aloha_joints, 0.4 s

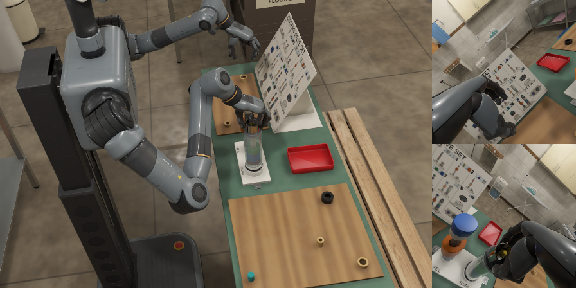R joints 31 24 -54 123 6 -105 69, 480 -10 227, -1 -2 -100, 100 -6 -1, 41, tips 17 18 123, 26 76 125, 6 74 124, -14 43 56. L joints 1 46 4 127 45 -82 14, 515 334 252, 0 0 -100, -98 19 0, 50, tips 17 -13 124, 27 -80 125, 6 -80 125, -13 -41 66. Torso joints 778. Base. Camera 283 -1166 1310, 4 71 -70, 99 -14 -8
[0.017, 0.797, 0.067, 2.211, 0.777, -1.429, 0.242, 0.53, 0.017, -0.013, 0.124, 0.027, -0.080, 0.125, 0.006, -0.080, 0.125, -0.013, -0.041, 0.066, 0.549, 0.427, -0.945, 2.146, 0.106, -1.824, 1.202, 0.43, 0.017, 0.018, 0.123, 0.026, 0.076, 0.125, 0.006, 0.074, 0.124, -0.014, 0.043, 0.056, 0.778, 0.000, 0.000, 0.000]

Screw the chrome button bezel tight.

[0.018, 0.798, 0.066, 2.213, 0.776, -1.431, 0.244, 0.53, 0.017, -0.013, 0.124, 0.026, -0.081, 0.125, 0.006, -0.080, 0.125, -0.013, -0.040, 0.066, 0.527, 0.583, -0.873, 2.230, 0.345, -1.547, 0.841, 0.49, 0.017, 0.014, 0.124, 0.026, 0.079, 0.125, 0.006, 0.078, 0.124, -0.013, 0.043, 0.056, 0.778, 0.000, 0.000, 0.000]
